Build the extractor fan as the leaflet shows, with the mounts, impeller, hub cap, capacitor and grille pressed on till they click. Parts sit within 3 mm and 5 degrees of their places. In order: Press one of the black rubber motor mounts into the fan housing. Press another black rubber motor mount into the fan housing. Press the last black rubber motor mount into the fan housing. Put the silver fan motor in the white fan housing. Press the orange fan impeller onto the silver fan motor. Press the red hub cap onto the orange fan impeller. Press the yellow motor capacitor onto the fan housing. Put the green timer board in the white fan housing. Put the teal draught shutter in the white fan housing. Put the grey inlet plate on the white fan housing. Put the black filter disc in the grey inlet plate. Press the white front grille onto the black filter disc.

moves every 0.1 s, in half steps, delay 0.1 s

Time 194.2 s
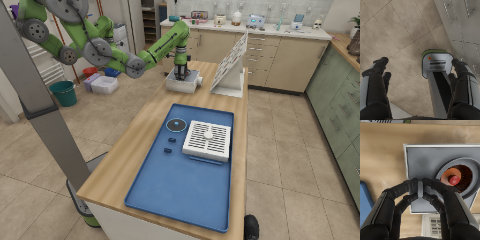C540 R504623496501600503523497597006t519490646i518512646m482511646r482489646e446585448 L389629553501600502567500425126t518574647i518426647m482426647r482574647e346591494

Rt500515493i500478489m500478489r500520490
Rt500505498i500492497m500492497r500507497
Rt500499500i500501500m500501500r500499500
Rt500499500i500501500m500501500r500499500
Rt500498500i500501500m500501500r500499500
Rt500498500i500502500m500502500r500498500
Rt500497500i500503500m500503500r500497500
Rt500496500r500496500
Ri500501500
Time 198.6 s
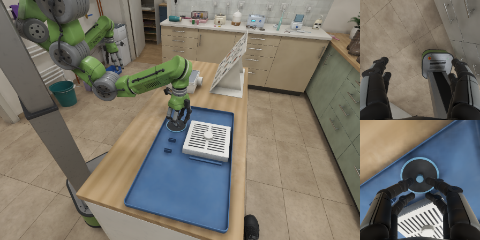C540 R502634408500600500568500574025t519479647i518520647m482520647r482480647e428594416 L389629553501600502567500425126t518574647i518426647m482426647r482574647e346591494

R498518499
hold
hold
Rt500504500i500497500m500497500r500503500
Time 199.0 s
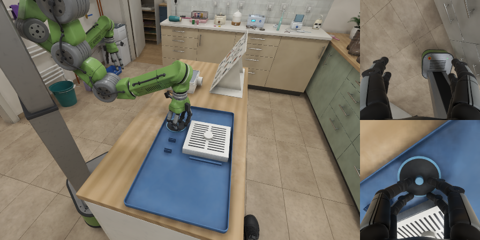C540 R502638408500600500568500574028t519478647i518522647m482522647r482478647e427596416 L389629553501600502567500425126t518574647i518426647m482426647r482574647e346591494

Rt500506500i500495500m500495500r500505500
Rt500506500i500495500m500495500r500505500
Rt500506500i500495500m500495500r500505500
Rt500506500i500495500m500495500r500505500
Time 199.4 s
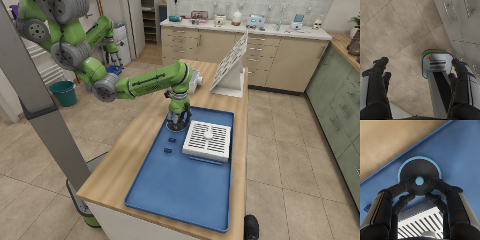C540 R502638408500600500568500574018t519484647i518518647m482517647r482482647e427596416 L389629553501600502567500425126t518574647i518426647m482426647r482574647e346591494

Rt500501500i500499500m500495500r500505500
Rm500494500r500505500
Rm500494500r500505500
Rm500494500r500505500
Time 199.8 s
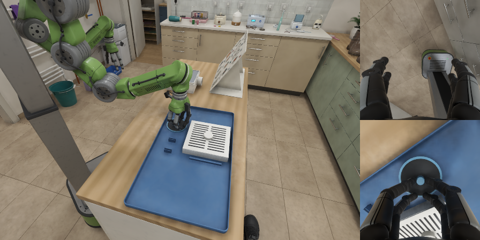C540 R502638408500600500568500574016t519485647i518517647m482511647r482488647e427595416 L389629553501600502567500425126t518574647i518426647m482426647r482574647e346591494

Rm500494500r500506500
Rr500506500
Rt500505498i500494498m500496498r500504498
Rt500508497i500489496m500491495r500508495
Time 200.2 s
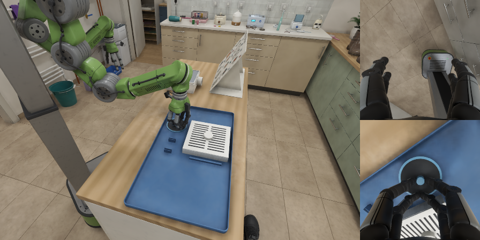C540 R502638408500600500568500574015t519486647i518517647m482506647r482493647e427595416 L389629553501600502567500425126t518574647i518426647m482426647r482574647e346591494

Rt500510496i500486495m500489494r500510494
hold
hold
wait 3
R499476513
